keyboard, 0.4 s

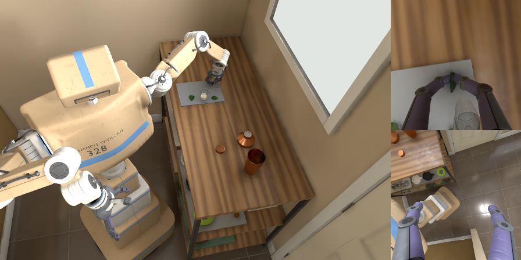R -167 911 333, 29 95 10, -8 13 -99, 126, tips 0 -74 146, 0 74 147. L 193 1278 1291, -3 94 34, 100 0 9, 0, tips 0 2 144, 0 -12 144. Base. Camera 2182, 6 81 59, 100 -7 0

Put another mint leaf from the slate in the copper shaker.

L> d11 r52 w2 k2 e1
